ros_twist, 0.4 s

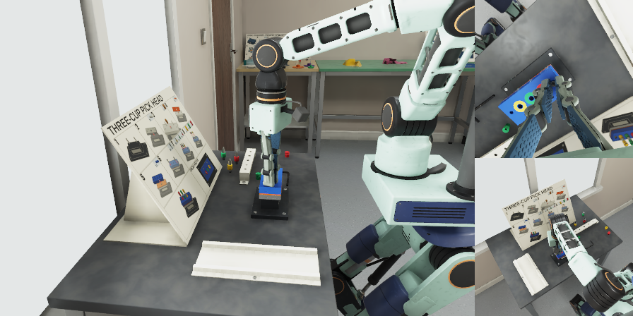R 382 156 952, 0 0 -100, 44 90 0, 8. Camera 389 923 1314, 9 -92 -38, -100 -8 -2

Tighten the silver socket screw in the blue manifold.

twist: {linear: {x: 0.000, y: 0.001, z: 0.000}, angular: {x: 0.00, y: 0.01, z: -2.15}}
gripper: {position: 0.000}
